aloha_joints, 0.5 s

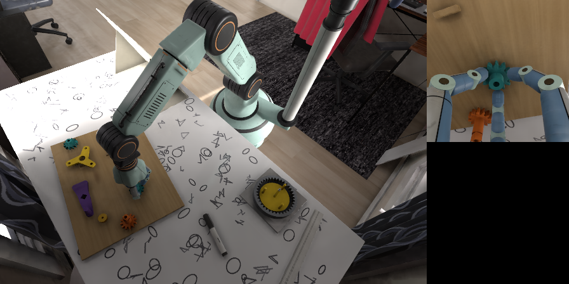R joints 10 20 95 3 52 -120, 507 -83 36, 0 0 -100, -33 94 0, 32, tips 0 -24 147, 20 12 147, -21 12 147. Torso joints 48. Base. Camera 686 252 753, -54 -26 -80, -54 84 9
[0.170, 0.342, 1.652, 0.050, 0.912, -2.101, 0.22, 0.000, -0.024, 0.147, 0.020, 0.012, 0.147, -0.021, 0.012, 0.147, 0.048, 0.000, 0.000, 0.000]

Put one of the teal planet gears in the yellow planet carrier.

[0.172, 0.342, 1.647, 0.051, 0.917, -2.104, 0.12, 0.000, -0.023, 0.147, 0.019, 0.012, 0.147, -0.020, 0.011, 0.147, 0.048, 0.000, 0.000, 0.000]
